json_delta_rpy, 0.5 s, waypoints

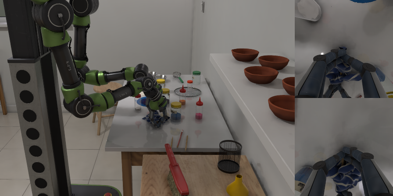R 454 72 16, 0 0 -100, -95 -32 0, 0, tips 0 -5 145, 12 5 146, -12 6 146. L 427 213 29, 0 0 -100, 97 26 0, 0, tips 0 2 141, 12 -3 143, -12 -7 145. Base. Camera 507 -1347 728, -7 93 -37, 100 7 -1

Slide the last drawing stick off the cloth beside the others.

{"right": {"position": {"x": -0.6, "y": -0.5, "z": -1.6}, "rotation": {"roll": -0.1, "pitch": 0.1, "yaw": 0.0}, "thumb": {"thumb_x": 0.0, "thumb_y": 0.9, "thumb_z": -0.1}, "index": {"index_x": 0.0, "index_y": -1.4, "index_z": -0.6}, "middle": {"middle_x": 0.0, "middle_y": -1.0, "middle_z": -0.2}}, "left": {"position": {"x": 0.1, "y": -0.1, "z": 0.0}, "rotation": {"roll": -0.1, "pitch": 0.0, "yaw": 0.0}, "thumb": {"thumb_x": 0.0, "thumb_y": -12.1, "thumb_z": -6.4}, "index": {"index_x": 0.0, "index_y": 9.2, "index_z": -4.4}, "middle": {"middle_x": 0.0, "middle_y": 14.7, "middle_z": -7.1}}, "base": {"forward": 0.0, "left": -0.1, "turn_left": 0.0}}
